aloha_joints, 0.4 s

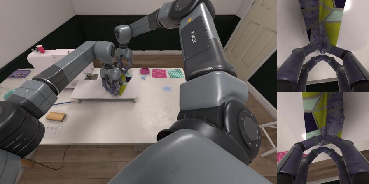R joints -53 133 15 66 -43 63 141, 686 -503 861, 2 1 -100, 87 50 3, 0, tips 22 -7 176, 22 11 176, -22 6 176, -22 -6 176. L joints 85 -22 -89 38 -96 88 -90, 575 -308 859, 2 1 -100, -87 -50 -2, 0, tips 22 7 176, 22 -11 176, -22 -6 176, -22 6 176. Torso joints 559. Camera 108 -57 1380, 48 -49 -73, -71 -70 0
[1.487, -0.380, -1.553, 0.659, -1.683, 1.533, -1.579, 0.00, 0.022, 0.007, 0.176, 0.022, -0.011, 0.176, -0.022, -0.006, 0.176, -0.022, 0.006, 0.176, -0.929, 2.317, 0.257, 1.146, -0.759, 1.095, 2.453, 0.00, 0.022, -0.007, 0.176, 0.022, 0.011, 0.176, -0.022, 0.006, 0.176, -0.022, -0.006, 0.176, 0.559]

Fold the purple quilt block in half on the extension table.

[1.591, -0.359, -1.591, 0.694, -1.743, 1.536, -1.711, 0.00, 0.022, -0.018, 0.162, 0.022, 0.024, 0.156, -0.022, 0.027, 0.155, -0.022, -0.027, 0.155, -0.779, 2.231, 0.229, 1.258, -0.771, 0.987, 2.598, 0.00, 0.022, 0.018, 0.162, 0.022, -0.025, 0.155, -0.022, -0.029, 0.154, -0.022, 0.029, 0.154, 0.559]
